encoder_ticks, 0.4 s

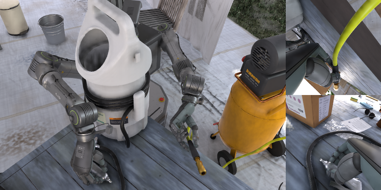R joints -6 132 85 110 -64 80, 548 -692 809, 24 25 -94, 30 -94 -17, 20, tips 20 37 147, 25 75 149, 5 73 149, -14 69 144, -33 73 130. L joints 104 -17 38 -140 66 61, 736 -397 855, 85 -48 -22, 52 68 51, 5, tips 20 -39 148, 19 -71 149, 8 -53 75, -12 -51 66, -26 -49 61. Torso joints 223. Camera 942 -897 1667, -46 51 -72, 74 67 0
1983,3547,3018,3303,1324,2959,20,20,37,147,25,75,149,5,73,149,-14,69,144,-33,73,130,3234,1855,2477,452,2795,2737,5,20,-39,148,19,-71,149,8,-53,75,-12,-51,66,-26,-49,61,223

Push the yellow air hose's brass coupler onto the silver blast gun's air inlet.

2014,3500,2988,3290,1303,2875,5,23,75,130,24,52,141,5,62,144,-15,65,142,-33,73,130,3235,1855,2475,452,2794,2736,0,17,-79,130,28,-28,125,8,-53,75,-12,-52,66,-25,-49,61,223
